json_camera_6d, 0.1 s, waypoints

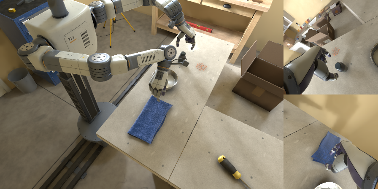R 100 11 895, 9 73 67, -50 62 -61, 22, tips 15 21 124, 15 73 125, 6 43 74, -10 40 66, -22 39 59. L 253 -282 1018, 0 59 81, -95 -25 19, 45, tips 15 -6 124, 15 -88 125, 6 -43 75, -10 -40 66, -21 -39 59. Base. Camera 1853, -1 -59 -81
{"right": {"position": [0.100, 0.011, 0.895], "rotation": [0.863, 0.277, -0.422, -0.496, 0.622, -0.606], "gripper": 0.022, "thumb": [0.015, 0.021, 0.124], "index": [0.015, 0.073, 0.125], "middle": [0.006, 0.043, 0.074], "ring": [-0.010, 0.040, 0.066], "little": [-0.022, 0.039, 0.059]}, "left": {"position": [0.253, -0.282, 1.018], "rotation": [-0.316, 0.766, -0.560, -0.949, -0.254, 0.188], "gripper": 0.045, "thumb": [0.015, -0.006, 0.124], "index": [0.015, -0.088, 0.125], "middle": [0.006, -0.043, 0.075], "ring": [-0.010, -0.040, 0.066], "little": [-0.021, -0.039, 0.059]}, "base": [0.000, 0.000, 0.000]}

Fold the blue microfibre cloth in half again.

{"right": {"position": [0.100, 0.010, 0.895], "rotation": [0.866, 0.274, -0.418, -0.491, 0.626, -0.606], "gripper": 0.021, "thumb": [0.015, 0.021, 0.124], "index": [0.015, 0.073, 0.125], "middle": [0.006, 0.043, 0.074], "ring": [-0.010, 0.040, 0.066], "little": [-0.022, 0.039, 0.059]}, "left": {"position": [0.253, -0.281, 1.018], "rotation": [-0.327, 0.763, -0.558, -0.945, -0.264, 0.192], "gripper": 0.088, "thumb": [0.015, 0.011, 0.124], "index": [0.021, -0.104, 0.125], "middle": [0.004, -0.092, 0.125], "ring": [-0.013, -0.079, 0.121], "little": [-0.024, -0.063, 0.104]}, "base": [0.000, 0.000, 0.000]}
